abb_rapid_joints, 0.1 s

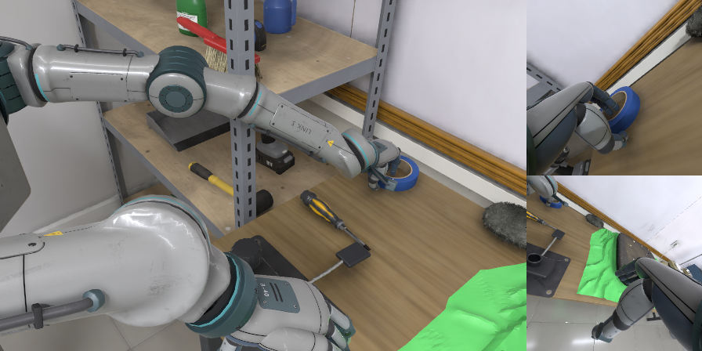R joints 150 44 33 109 99 44 -166, 563 -154 246, 0 1 -100, 92 39 1, 93, tips 15 -10 122, 21 103 119, 4 105 123, -13 105 119, -28 101 98. L joints 94 7 -9 38 -55 -44 108, 742 442 24, 12 31 -94, -55 -77 -32, 40, tips 15 -19 122, 24 -74 123, 6 -74 123, -9 -31 78, -19 -32 71. Torso joints 727. Camera 575 -422 684, -10 78 -62, 99 12 0
T_ROB_R: MoveAbsJ [149.7,43.7,33.4,108.9,98.8,44.1,-165.8], vmax, fine, tool0;
T_ROB_R: g_MoveTo 93.1;
T_ROB_R: Set_thumb [14.9,-9.8,122.0];
T_ROB_R: Set_index [21.2,103.4,119.1];
T_ROB_R: Set_middle [3.9,104.9,122.9];
T_ROB_R: Set_ring [-12.5,105.4,119.5];
T_ROB_R: Set_little [-28.4,101.5,98.4];
T_ROB_L: MoveAbsJ [94.1,7.1,-8.6,37.6,-54.6,-43.7,107.8], vmax, fine, tool0;
T_ROB_L: g_MoveTo 40.1;
T_ROB_L: Set_thumb [14.8,-18.7,121.6];
T_ROB_L: Set_index [23.6,-74.1,123.2];
T_ROB_L: Set_middle [5.8,-73.6,122.7];
T_ROB_L: Set_ring [-8.6,-31.4,77.8];
T_ROB_L: Set_little [-18.7,-31.9,70.7];
Set_torso [727.5];

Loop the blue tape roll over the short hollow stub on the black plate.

T_ROB_R: Set_thumb [14.8,-9.7,122.0];
T_ROB_L: MoveAbsJ [93.8,7.0,-8.9,37.5,-54.8,-43.7,108.3], vmax, fine, tool0;
T_ROB_L: g_MoveTo 6.6;
T_ROB_L: Set_thumb [16.7,-40.6,115.6];
T_ROB_L: Set_index [22.1,-58.9,120.7];
T_ROB_L: Set_middle [5.8,-59.3,118.6];
T_ROB_L: Set_ring [-8.6,-30.4,74.2];
T_ROB_L: Set_little [-16.6,-30.9,66.5];
